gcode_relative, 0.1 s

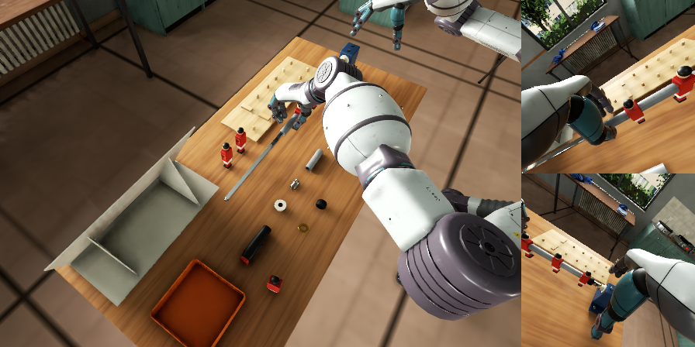R 690 -75 1063, 0 0 -100, 100 0 0, 119, tips 21 -14 152, 30 130 154, 6 130 155. L 777 284 948, 0 0 -100, -100 -1 0, 32, tips 21 -32 153, 33 -84 155, 9 -84 155. Camera 502 851 1619, 30 -45 -84, -82 -57 1

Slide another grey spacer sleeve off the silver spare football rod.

T1 G91 G1 X0.0 Y-0.1 Z0.0
T2 G91 G1 X0.0 Y-0.2 Z-3.4
